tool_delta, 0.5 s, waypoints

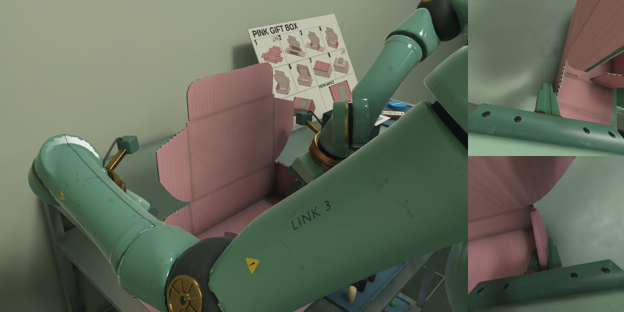R 126 450 719, -34 87 35, 72 0 70, 9. L -131 425 571, 41 78 47, 76 0 -65, 0. Base. Camera 1290, 0 45 89, 100 -1 0

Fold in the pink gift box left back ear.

R500500502500501500491 L500543501502500498500 B500500500
